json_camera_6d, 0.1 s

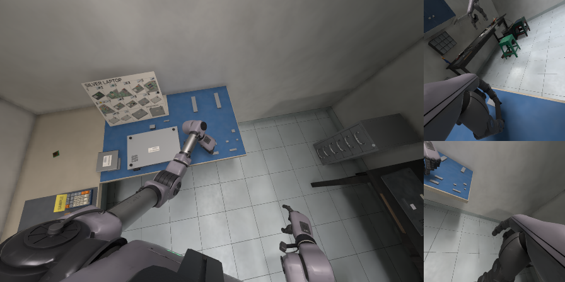R 336 354 647, 0 36 93, 32 -88 34, 56, tips 15 -2 124, 25 95 126, 5 44 74, -11 40 66, -27 38 60. L -24 59 906, 2 37 93, -88 -44 19, 18, tips 13 -23 124, 22 -68 126, 5 -44 66, -12 -41 58, -27 -38 54. Base. Head 19 69. Camera 1710, 0 -36 -93
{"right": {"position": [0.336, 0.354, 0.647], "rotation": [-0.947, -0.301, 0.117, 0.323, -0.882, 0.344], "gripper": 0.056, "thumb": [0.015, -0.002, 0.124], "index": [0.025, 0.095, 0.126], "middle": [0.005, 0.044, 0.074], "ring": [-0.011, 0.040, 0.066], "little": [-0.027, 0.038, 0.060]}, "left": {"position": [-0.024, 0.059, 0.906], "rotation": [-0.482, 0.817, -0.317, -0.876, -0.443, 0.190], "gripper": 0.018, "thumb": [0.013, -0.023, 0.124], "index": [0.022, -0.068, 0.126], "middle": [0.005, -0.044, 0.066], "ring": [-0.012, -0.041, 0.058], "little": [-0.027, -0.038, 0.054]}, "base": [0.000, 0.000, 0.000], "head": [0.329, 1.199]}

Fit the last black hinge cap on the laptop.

{"right": {"position": [0.336, 0.354, 0.647], "rotation": [-0.947, -0.301, 0.117, 0.323, -0.882, 0.343], "gripper": 0.056, "thumb": [0.015, -0.001, 0.125], "index": [0.025, 0.095, 0.126], "middle": [0.005, 0.043, 0.074], "ring": [-0.011, 0.040, 0.066], "little": [-0.027, 0.038, 0.059]}, "left": {"position": [-0.024, 0.056, 0.899], "rotation": [-0.483, 0.816, -0.319, -0.876, -0.443, 0.191], "gripper": 0.004, "thumb": [0.018, -0.049, 0.117], "index": [0.020, -0.043, 0.116], "middle": [0.005, -0.044, 0.064], "ring": [-0.012, -0.042, 0.056], "little": [-0.027, -0.039, 0.052]}, "base": [0.000, 0.000, 0.000], "head": [0.329, 1.199]}
